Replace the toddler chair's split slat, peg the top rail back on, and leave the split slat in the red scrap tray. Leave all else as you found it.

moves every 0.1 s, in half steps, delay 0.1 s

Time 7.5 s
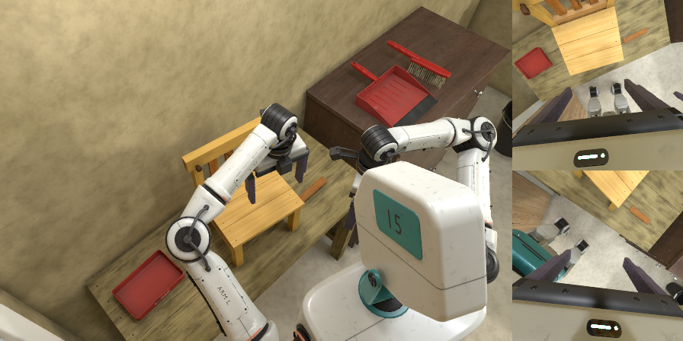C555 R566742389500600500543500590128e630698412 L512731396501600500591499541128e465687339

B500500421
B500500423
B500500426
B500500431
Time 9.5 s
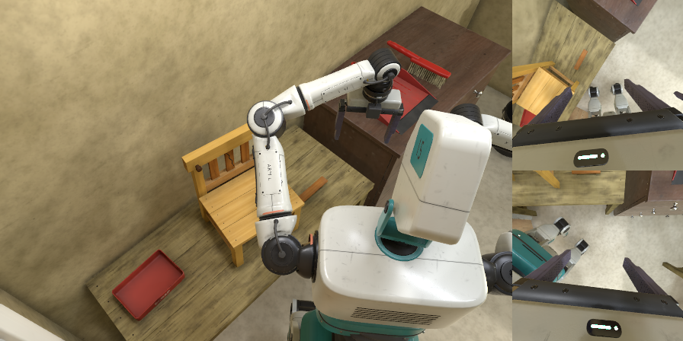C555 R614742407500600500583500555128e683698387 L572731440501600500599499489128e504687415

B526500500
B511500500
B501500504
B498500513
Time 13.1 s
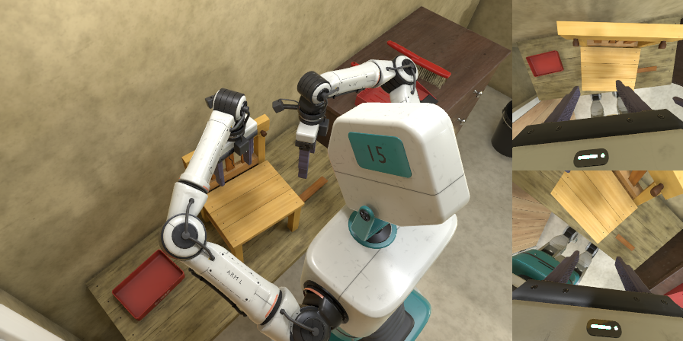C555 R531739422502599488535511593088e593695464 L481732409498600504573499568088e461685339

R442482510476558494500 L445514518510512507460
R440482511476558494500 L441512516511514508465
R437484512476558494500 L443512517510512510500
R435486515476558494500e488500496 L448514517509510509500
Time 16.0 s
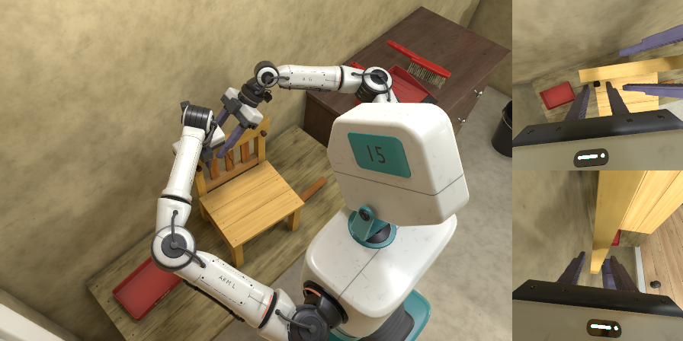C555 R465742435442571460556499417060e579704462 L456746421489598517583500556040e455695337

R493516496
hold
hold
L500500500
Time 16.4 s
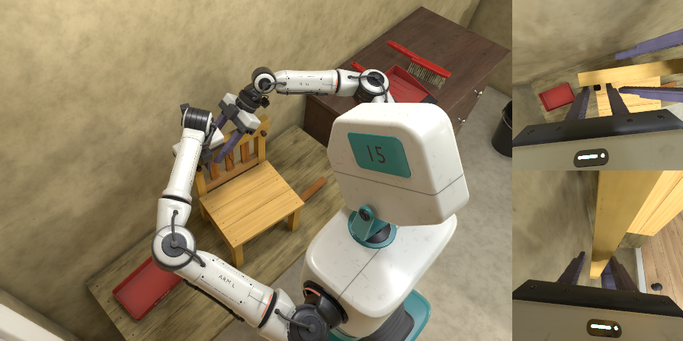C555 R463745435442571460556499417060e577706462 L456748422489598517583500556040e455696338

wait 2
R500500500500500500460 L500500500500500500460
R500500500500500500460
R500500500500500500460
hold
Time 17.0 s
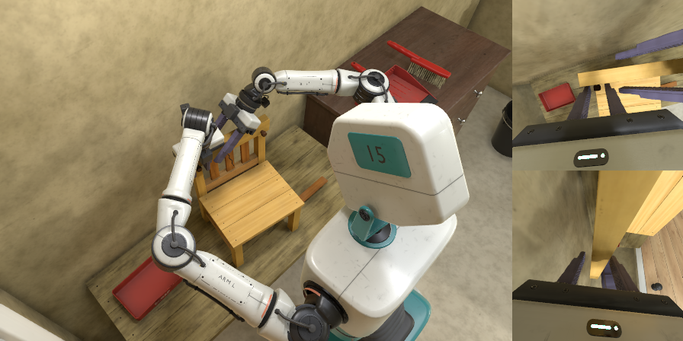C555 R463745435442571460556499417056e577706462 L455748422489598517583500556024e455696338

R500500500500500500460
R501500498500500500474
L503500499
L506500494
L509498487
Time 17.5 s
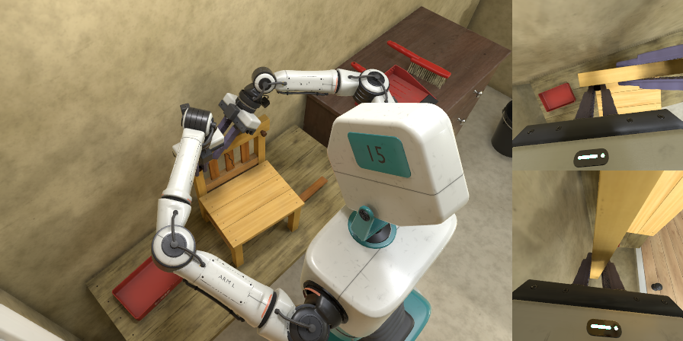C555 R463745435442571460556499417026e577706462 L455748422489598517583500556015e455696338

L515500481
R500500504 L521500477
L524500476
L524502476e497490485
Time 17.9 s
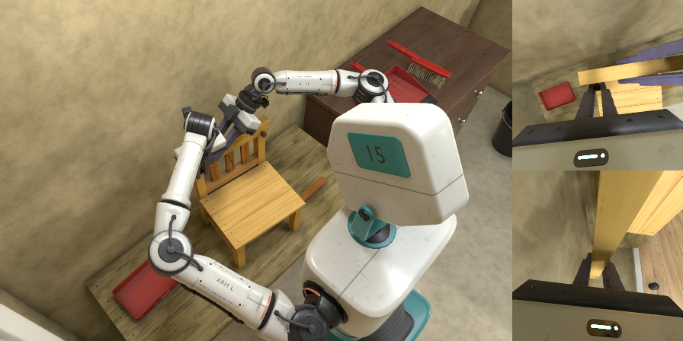C555 R464745433443571458558499419026e577706462 L457748419488598518583500556015e454696335

L528518477496502495500
L531538476494500494500
L535558476492500494500
L541572479490500493500
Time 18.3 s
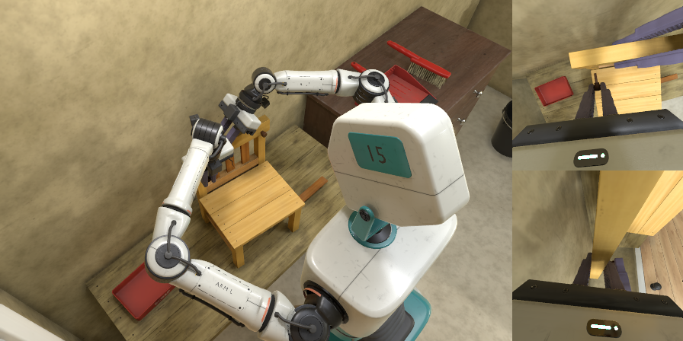C555 R464745434442571459557499418026e577706462 L463752413490598515583500556015e452696332

L547576480489500492500
L548576478489500492500
L543576478489500492500
L536572479490500493500
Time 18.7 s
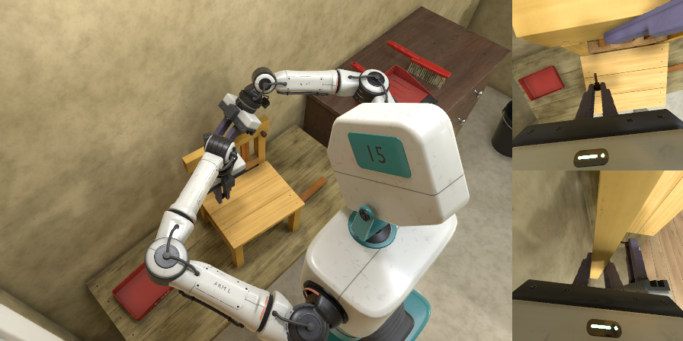C555 R464745434442571460556499417026e577706462 L473768408496600507583500556015e451703334

L522564484492500494500
L507556490
L502540496498500499500
L503524499498500499500
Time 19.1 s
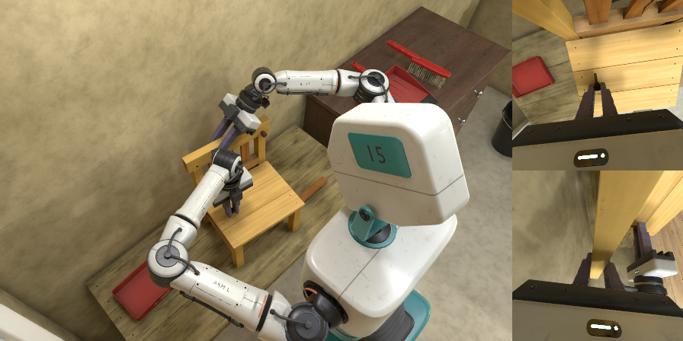C555 R464745434442571460556499417026e577706462 L478783405500600501583499556015e450710335

L501512503
hold
hold
L500500500
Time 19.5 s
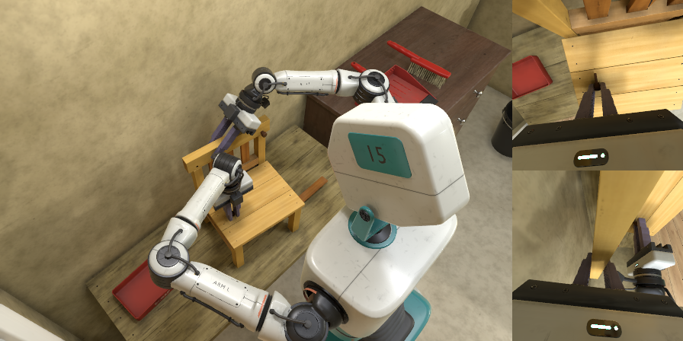C555 R464745434442571460556499417026e577706462 L478786405500600501583499556015e450712336

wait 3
R498500504500500500514 L500500500500500500540
L500500500500500500540
L500500500500500500540
L499500502500500500540
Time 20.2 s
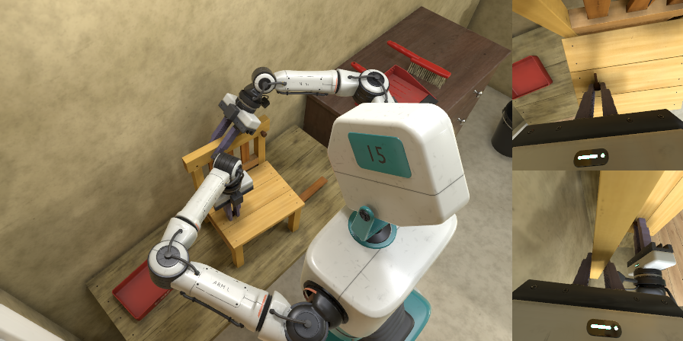C555 R464745434442571460556499417026e577706462 L478786405500600501583499556026e450712336

L499500502500500500524
hold
hold
R501500498
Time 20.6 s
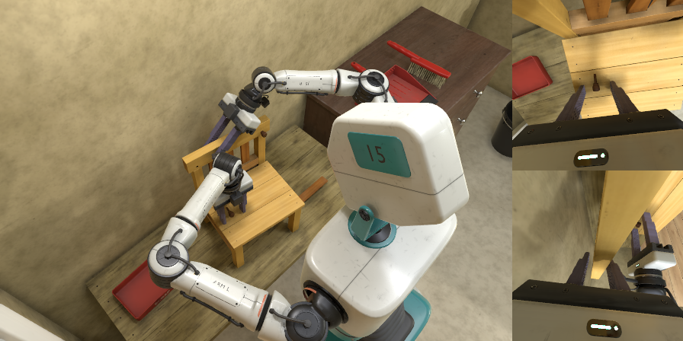C555 R463745435442571460556499417040e577706462 L478786405500600501583499556061e450712336

R503496499
R505486503
R510470507
R513450514
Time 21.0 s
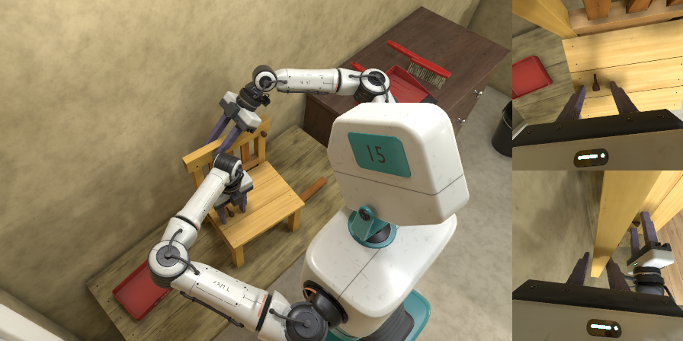C555 R464743435442571460556499417040e578705462 L478786405500600501583499556061e450712336

R519444515505494498500
R532456512518478496500
R541476508528462494500 L500496500
R544490510533456493500 L500486500
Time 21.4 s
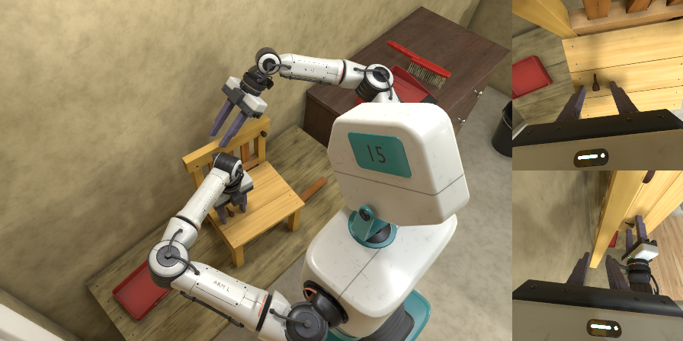C555 R470733438448575460565505424040e578700461 L478786405500600501583499556061e450712336

R546498511535454494500 L500470504501498498500
R546498511535452494500 L500446509498492495500
R544496515534452491500 L502424517497480489500
R544494515534454491500 L505412530496464482500
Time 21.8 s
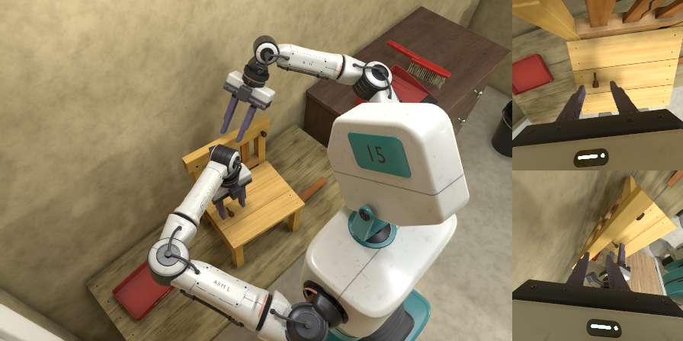C555 R480732441465587466588518456040e576696459 L478777406503600500580497560061e451709336

R545496517535454494500 L505406541497454476500
R545500517535454494500 L508402549496452473500
R545506517536454492500e508476493 L507404551494450472500
R545510517536454492500e514478496 L508408549494448472500
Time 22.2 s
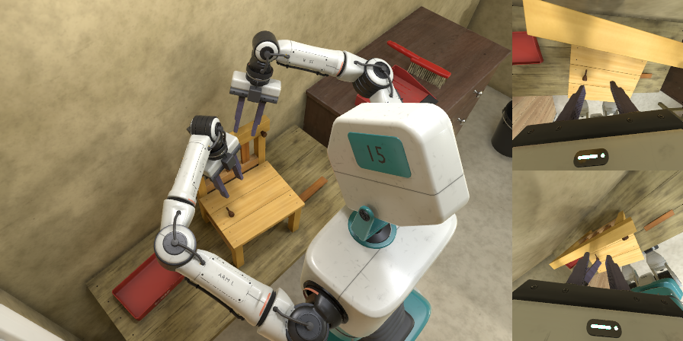C555 R490731445480596481598520494040e575691456 L480756416522598501554487583061e455703341

R543514516533454493500e518486500 L506412548496448473500
R541522517533454493500 L507420551496448473500
R538526518533454493500 L505432555496448473500
R536524517531458494500 L503446554494448472500
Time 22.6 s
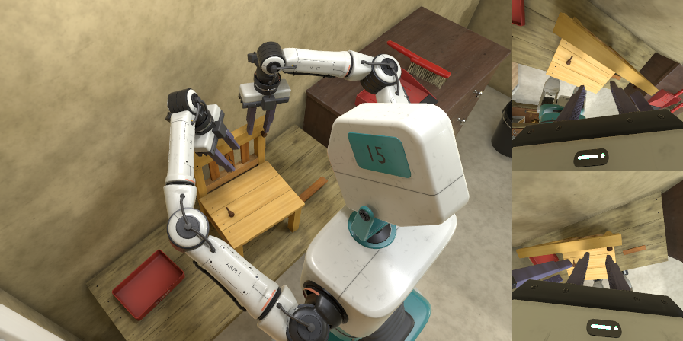C555 R499735449488599502594511533040e579688456 L481737427540591510513484598061e462698349

R531520514525466495500 L502460556494446472500
R520514509518478496500 L501476557497446471500
R511510506509488496500 L500490556496448473500
R504504502504494497500 L498504551497452476500
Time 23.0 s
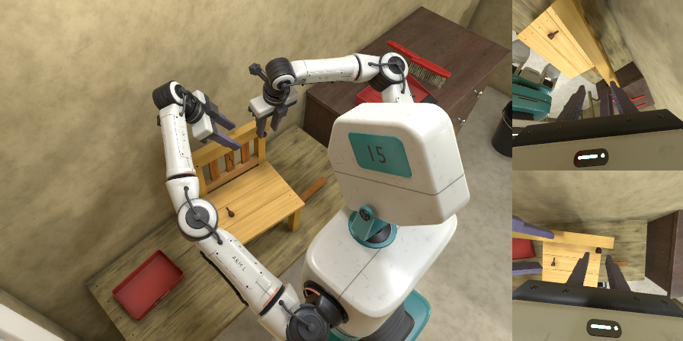C555 R505739452489598516584500555040e584688458 L482729439552582525470490595061e466697354

R502502501 L502512544498460478500
L500514530500472484500
L500512518500484491500
hold
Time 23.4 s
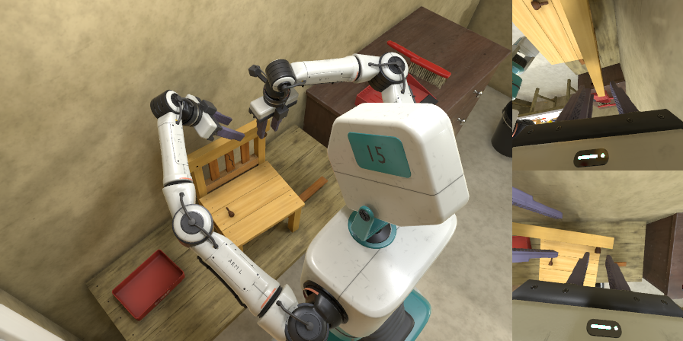C555 R505739452489598517583499556040e584688458 L483731447555575537445498584061e464702353

L499502502500498500500
hold
L500500500
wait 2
R499506502 L504512500
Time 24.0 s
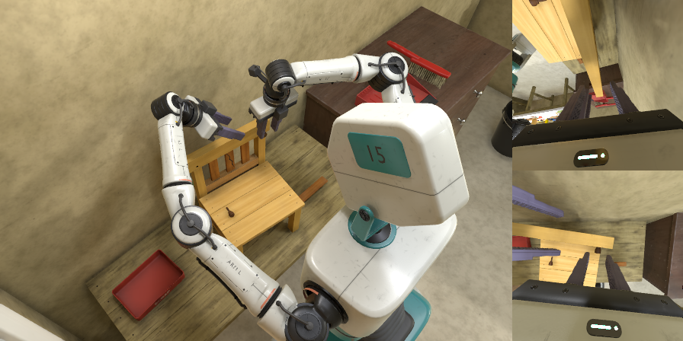C555 R505739452490598517583499556040e584688458 L483732448555574538444499583061e463702353

R497516505499500502500 L510526503e492506494
R494530508 L513542509
R491536509 L516552513
R491530509 L513548509
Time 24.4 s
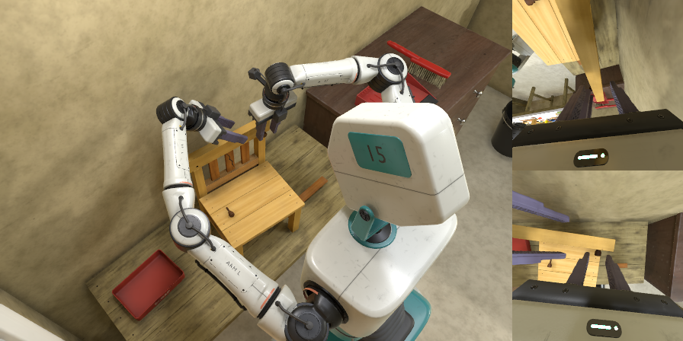C555 R504744453489598517583500556040e584690459 L485738449555574538444499583061e462704352

R494518506 L507532504
R499508502 L504514500
R502502501
hold
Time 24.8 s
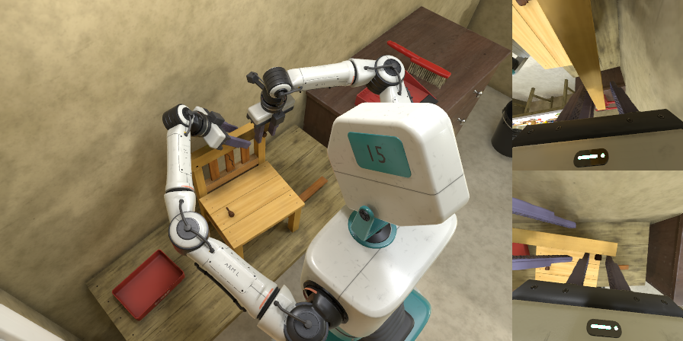C555 R503747454489598517583500556040e583692460 L487744450555574538444499583061e461708352

L500500500
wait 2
R500500500500500500460 L500500500500500500460
L500500500500500500460
L500500500500500500460
L500500500500500500460
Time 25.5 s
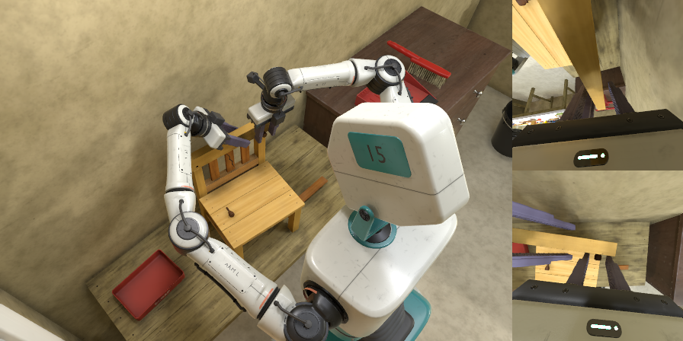C555 R504747454489598517583500556040e583692460 L487745450555574538444499583041e461708352

L500500500500500500470
hold
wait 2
R502500496
R505500491
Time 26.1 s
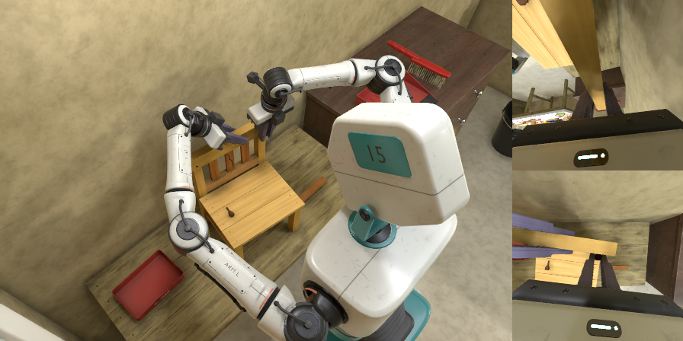C555 R504747454489598517583500556015e583692460 L487745450555574538444499583026e461708352

R510500485
R514500478
R517500473
R516500470
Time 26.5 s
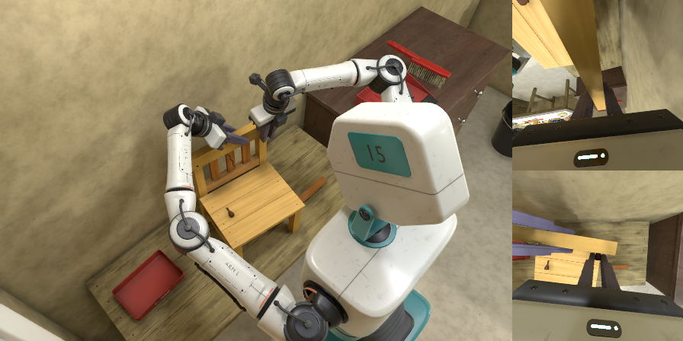C555 R505748453488598518583500555015e585692460 L488745449556574537445499584026e461708352

R515512467496498498500
R512528465495498497500
R511548463491500495500e494514503
R511568458490500493500e491518504
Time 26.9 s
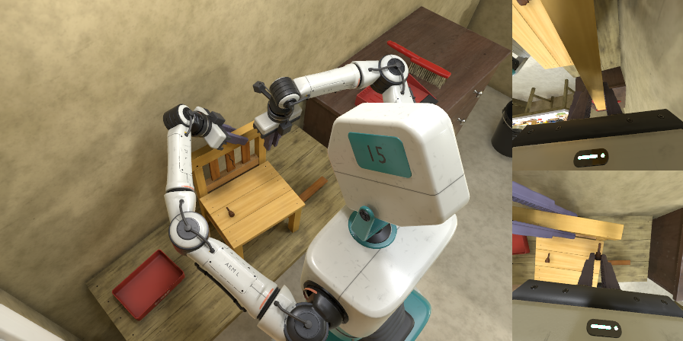C555 R508750446489598516583500556015e585692461 L487745450555574538444499583026e461708352

R509578453489500492500
R504576450488500493500
R503574452488500493500
R505574457490500493500
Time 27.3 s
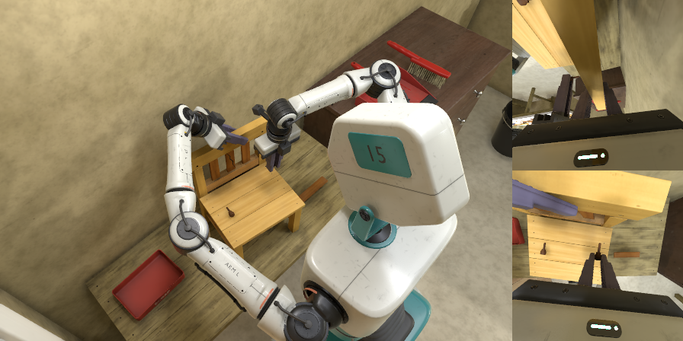C555 R510766436495600508583500556015e582698462 L487745450555574538444499583026e461708352

R504570466492500494500
R506562476493500496500
R505550487
R502532496
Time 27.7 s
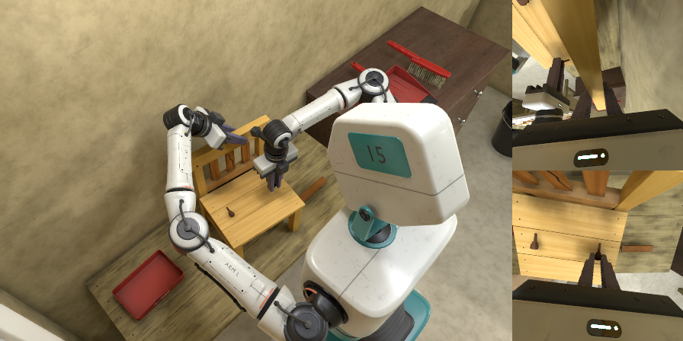C555 R511782428500600501583499556015e577706462 L487745450555574538444499583026e461708352

R500516500498500499500
hold
R500504500
hold
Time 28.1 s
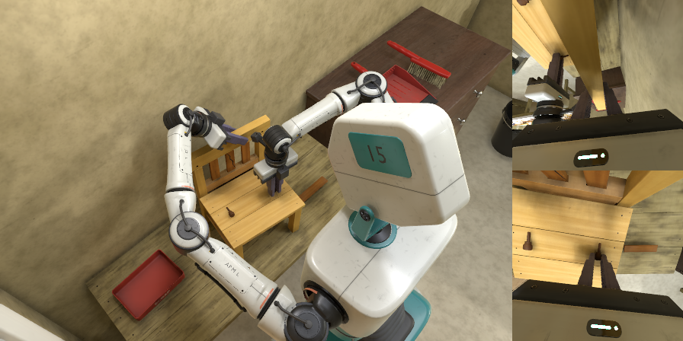C555 R511786427500600500583500556015e577708462 L487745450555574538444499583026e461708352

hold
R500500500500500500500
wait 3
R499502502500500500540
R499502502500500500540
R499500502500500500540
R500500500500500500540
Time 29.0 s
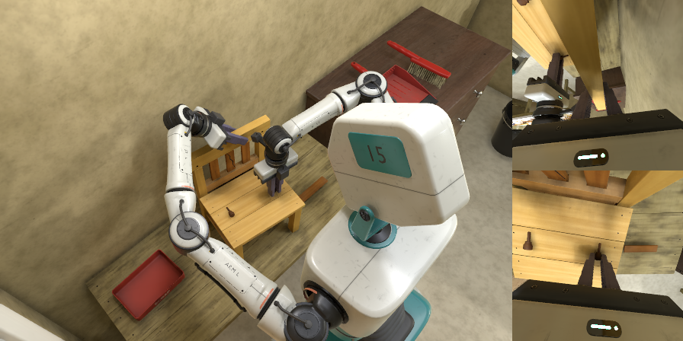C555 R511786427499600501583500556015e577708462 L487745450555574538444499583026e461708352

R500500500500500500539
hold
hold
hold
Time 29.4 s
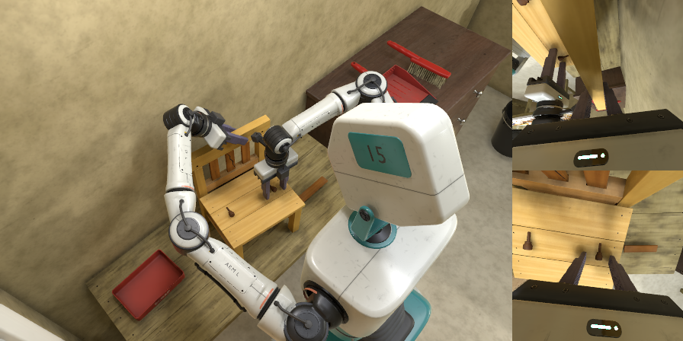C555 R511786427499600501583500556055e577708462 L487745450555574538444499583026e461708352

hold
hold
R500496500
R497486501
R503472504498504499500
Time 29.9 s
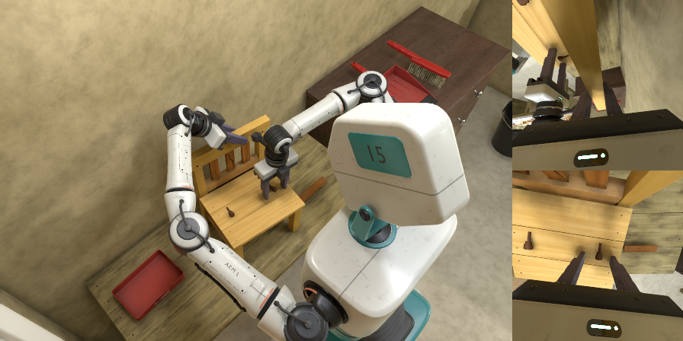C555 R511785427499600501583500556060e577708462 L487745450555574538444499583026e461708352

R518456514496514500500
R534450525493526501500 L497496501
R552464534488542501500 L497486501
R562480542486554501500 L496472498
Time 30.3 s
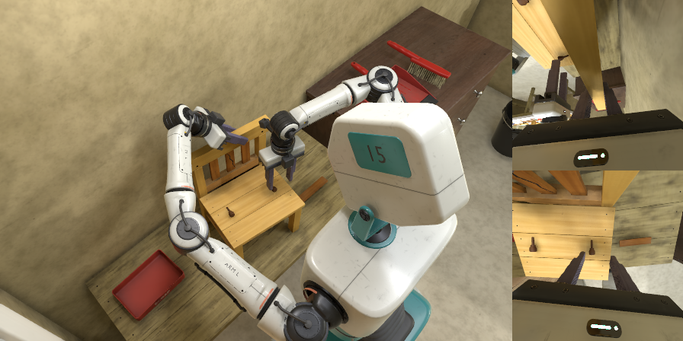C555 R517776431499600497590503543060e584705464 L487744450555574538444499583026e461708352

R565492548486558501500 L498460499
R561506551484556500500 L505458491
R561528551484556500500e598522502 L517468473
R563546547487556500500 L529486454500500500500
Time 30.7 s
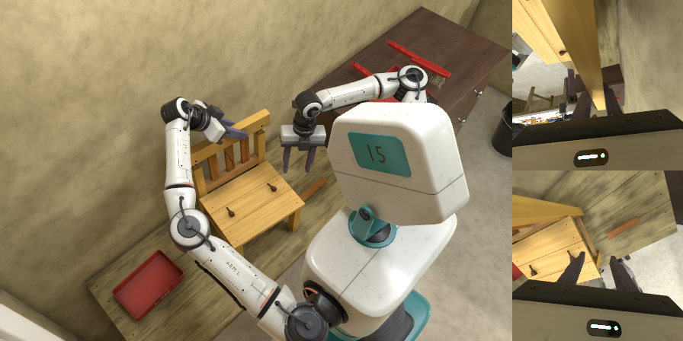C555 R531776442493599486600507500060e606708468 L487737449555574539444499583026e461705352

R560558545488554501500 L537514438
R554568547488550501500 L544542430
R552574543488546501500 L546564431
R547576539488542501500 L545576436
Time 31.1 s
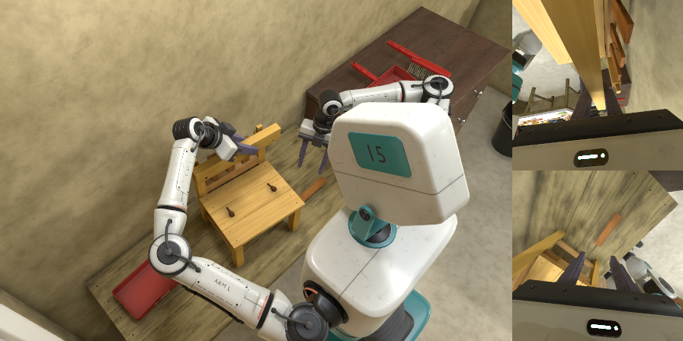C555 R544789452485597481591506460060e626715466 L496742435554574540443498582026e452706338

R544576537490540502500 L545580440
R540576535490540502500 L543582441e483524455
R538572531491536500500e533514486 L540582437
R532562526493528501500 L536576440
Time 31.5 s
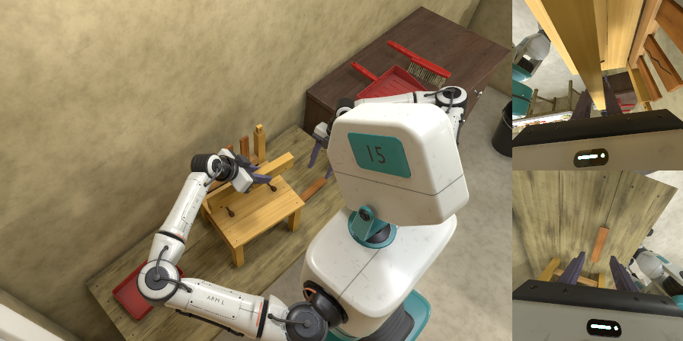C555 R554806459478595478574501433060e638721461 L506760422554574539443498582026e447713326

R520542517497520501500 L531574451
R513526509498512499500 L522570467
R504510505500504500500 L511562483
L505550496
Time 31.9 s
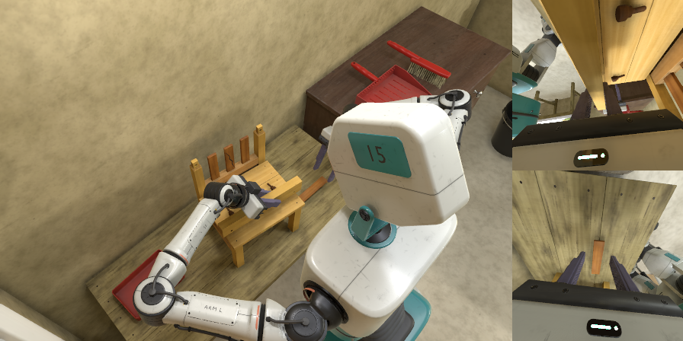C555 R558815463475594478565499424060e642723459 L512776413555574539443498582026e444719318

L502534501
L499518502
hold
L500504500
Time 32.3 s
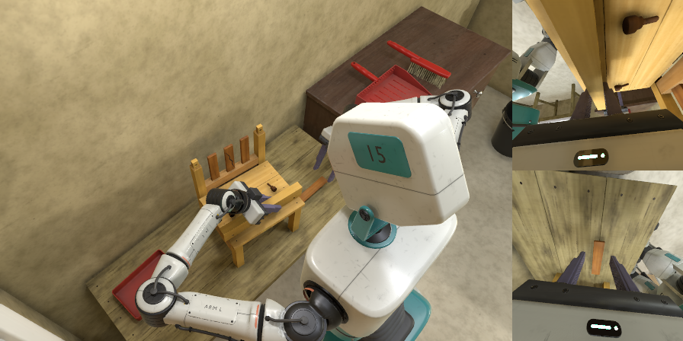C555 R558815463475594478565500424060e642723459 L512782413555574539444498583026e445723319

hold
hold
L500500500
hold
hold
hold
L500500500500500500524
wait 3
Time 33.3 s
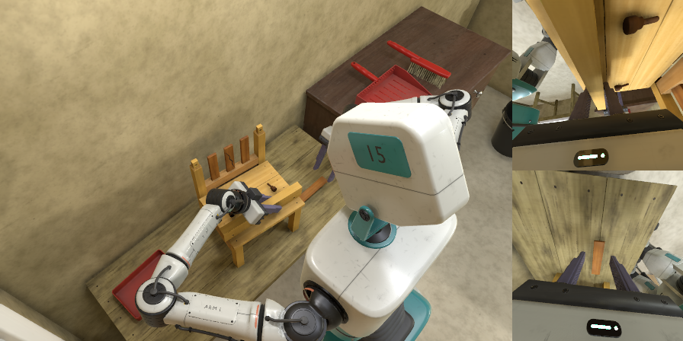C555 R558815463475594478565500424060e642723459 L512782413555574539444499583041e445723319

R501500498 L500498500
R501504494 L496490498
R502508492 L494476494
R499512493 L491454491
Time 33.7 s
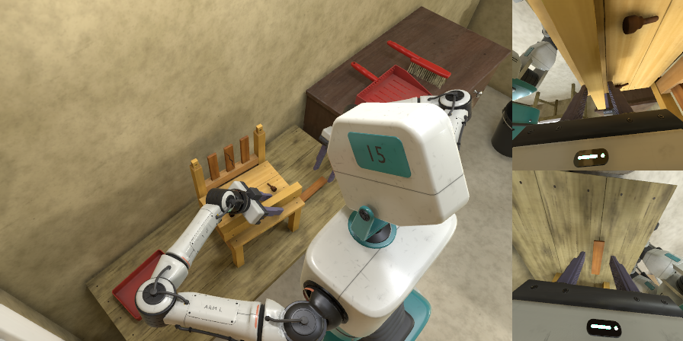C555 R558815462475594478565500424060e642723459 L512781413555574539444499583050e445722318

R496516495499498502500 L487438491501502507500
R496522495499496502500 L482446500503512524500
R497528494500496500500 L476460510507520542500
R496532495500496500500 L475472516508524549500
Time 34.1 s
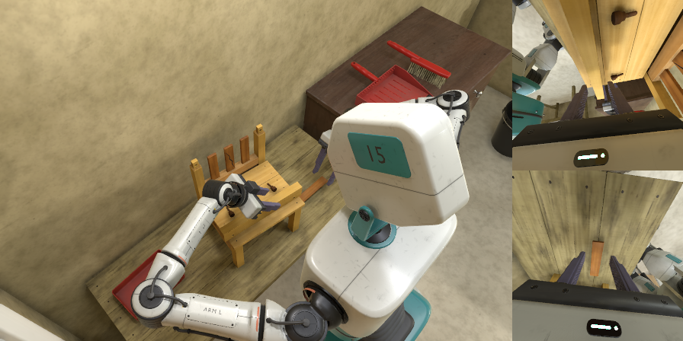C555 R557819461475594477566500425060e641724460 L509770411550578538447493584050e445715317

R494530494 L475478518509526552500
R495528493500498500500 L473478517509526555500e523436537
R497524494500498500500 L473474517509526555500e526434532
R496518495 L475472518510526553500e529442531
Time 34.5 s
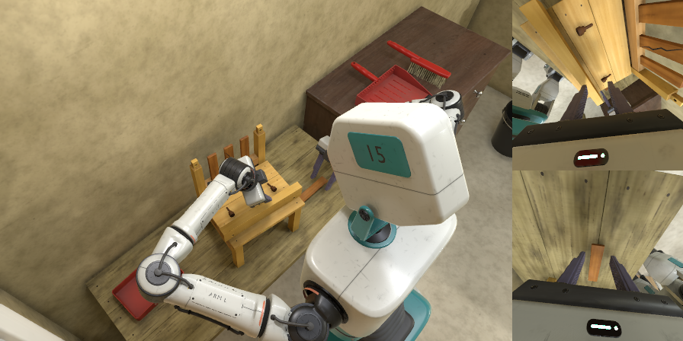C555 R556825459476594477568500427060e637726461 L503765415523590537472470591050e449702326

R495514497 L474474520510526553500e530448529
R498512499 L473476522509526555500
R500508500 L473478522508524554500
L473482522509524552500
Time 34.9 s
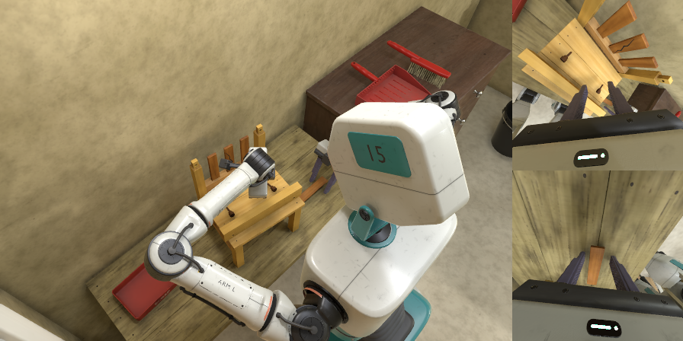C555 R555829459476594476568500427060e635727462 L497759419493590542506458591050e455690333

L473486522510526553500
L474488523510526553500
L477490522510526553500
L476492524510524553500
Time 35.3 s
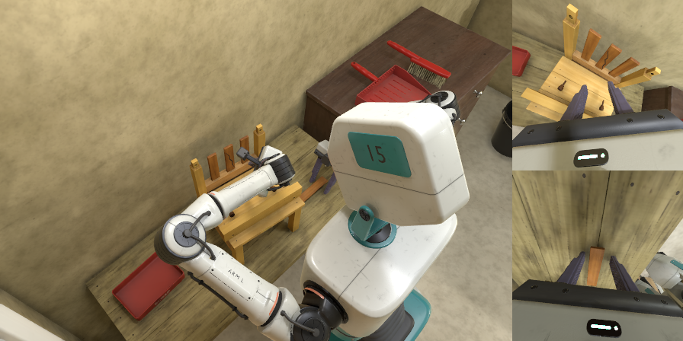C555 R555829459475594477568500427060e635727462 L490755424468579553540461583050e462683338

L476492524510524553500e533480527
L481490524509526555500
L482490522509526552500
L483490520509524548500
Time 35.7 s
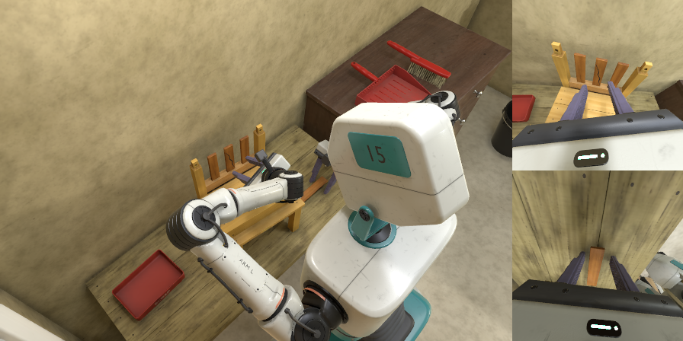C555 R555829459475594477568500427060e635727462 L485753430451557566569478569050e468679343

R498500499 L486492518509520543500
L493494512506514531500
L497496505504508518500
L499498502
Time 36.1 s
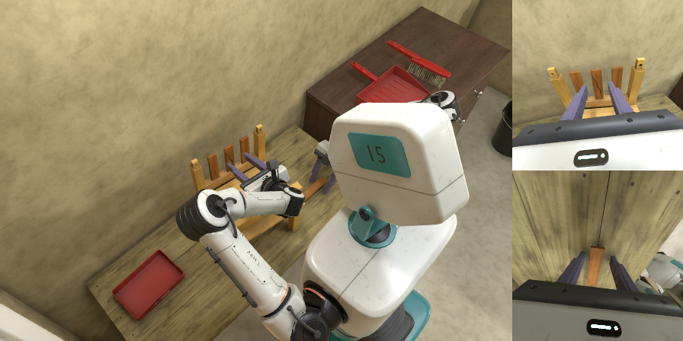C555 R555829459475594477568500427060e635727462 L482751434447536577582498557050e472679348

hold
hold
hold
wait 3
R498498504
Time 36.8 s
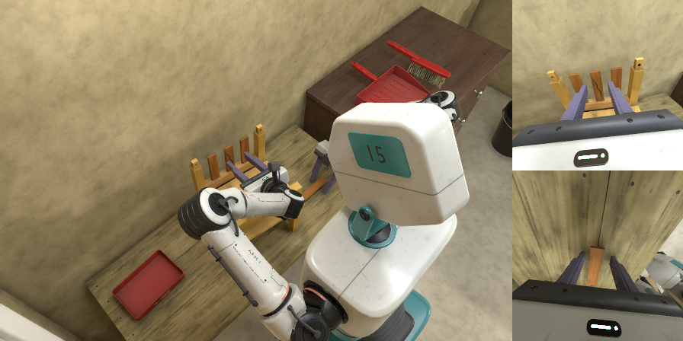C555 R555829458475594477568500427060e635727462 L482751434447534578583500556050e473679349

R496498507
hold
R497500501
hold
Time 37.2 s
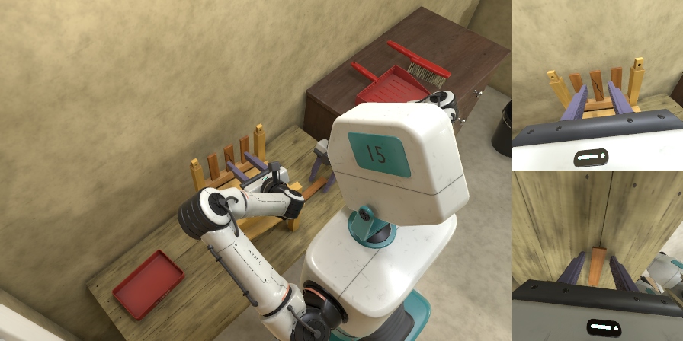C555 R555829459475594477568500427060e635727462 L482751434447534578583500556050e473679349

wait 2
R500500500500500500460
R500500500498500499460
R500500500498500499460
R500500500500500500460
